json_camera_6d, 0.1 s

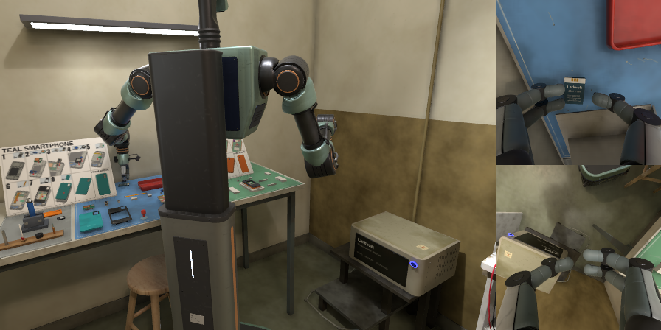R 338 42 1333, 3 96 27, -88 -10 47, 13, tips 0 -15 130, 12 14 130, -12 15 131. L -641 82 1552, -2 97 26, 32 25 -91, 36, tips 0 27 130, 12 -26 130, -12 -26 131. Base. Camera 511, -3 -96 -27
{"right": {"position": [0.338, 0.042, 1.333], "rotation": [-0.477, 0.255, -0.841, -0.879, -0.104, 0.466], "gripper": 0.013, "thumb": [0.000, -0.015, 0.130], "index": [0.012, 0.014, 0.130], "middle": [-0.012, 0.015, 0.131]}, "left": {"position": [-0.641, 0.082, 1.552], "rotation": [0.947, -0.061, 0.314, 0.319, 0.250, -0.914], "gripper": 0.036, "thumb": [0.000, 0.027, 0.130], "index": [0.012, -0.026, 0.130], "middle": [-0.012, -0.026, 0.131]}, "base": [0.000, 0.000, 0.000]}

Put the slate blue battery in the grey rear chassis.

{"right": {"position": [0.338, 0.042, 1.333], "rotation": [-0.477, 0.256, -0.841, -0.879, -0.105, 0.466], "gripper": 0.013, "thumb": [0.000, -0.015, 0.130], "index": [0.012, 0.015, 0.131], "middle": [-0.012, 0.015, 0.131]}, "left": {"position": [-0.643, 0.085, 1.554], "rotation": [0.947, -0.062, 0.314, 0.320, 0.250, -0.914], "gripper": 0.036, "thumb": [0.000, 0.027, 0.129], "index": [0.012, -0.026, 0.131], "middle": [-0.012, -0.026, 0.131]}, "base": [0.000, 0.000, 0.000]}
